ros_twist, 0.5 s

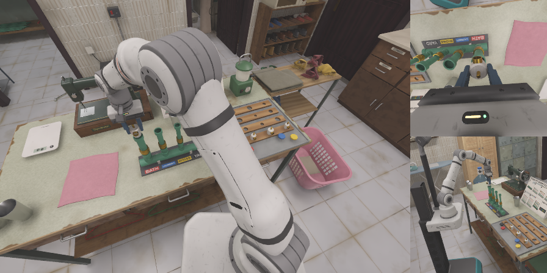R 456 435 270, 0 0 -100, -36 93 0, 39. Camera -1 151 805, 62 1 -78, 1 -100 0

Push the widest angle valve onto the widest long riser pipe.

twist: {linear: {x: -0.001, y: 0.001, z: -0.024}, angular: {x: 0.00, y: 0.00, z: -0.01}}
gripper: {position: 0.029}
